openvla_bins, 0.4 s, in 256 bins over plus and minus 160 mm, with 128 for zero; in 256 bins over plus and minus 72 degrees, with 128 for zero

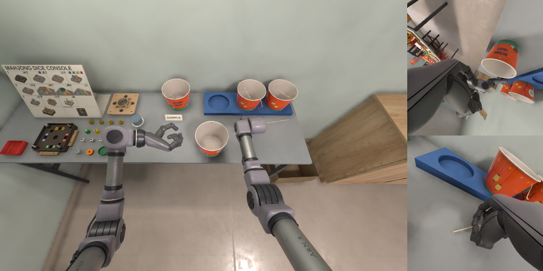R 216 -34 901, -11 51 85, 15 -84 52, 0, tips 15 41 109, 21 50 110, 5 44 67, -11 40 59, -27 38 55. L -91 -20 601, 75 -57 34, -51 -82 -26, 5, tips 16 -32 108, 22 -60 110, 5 -44 74, -11 -40 66, -27 -37 60. Base. Head 0 62. Camera 1596, 0 -47 -88

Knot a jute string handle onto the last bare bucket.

128 116 105 128 128 128 0 128 128 128 128 128 128 128 128 126 128 128 127 128 129 127 128 128 128 128 128 128 13 128 128 128 128 128 128 128 128 128 128 128 128 128 128 128 128 128 128 128 128
